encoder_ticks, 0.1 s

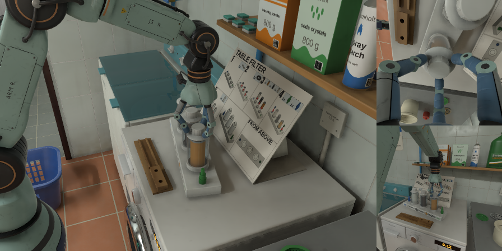R joints 0 10 95 0 64 16, 456 -2 171, 0 0 -100, 96 -28 0, 47, tips 0 -32 146, 28 16 147, -27 16 146. Torso joints 205. Base. Camera 169 -694 659, 29 79 -54, 94 -35 0
2050,2160,3134,2049,2779,2232,47,0,-32,146,28,16,147,-27,16,146,205,0,0,2048

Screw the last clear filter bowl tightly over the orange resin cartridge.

2051,2160,3133,2050,2780,1900,47,0,-32,146,28,16,147,-27,16,147,205,0,0,2048
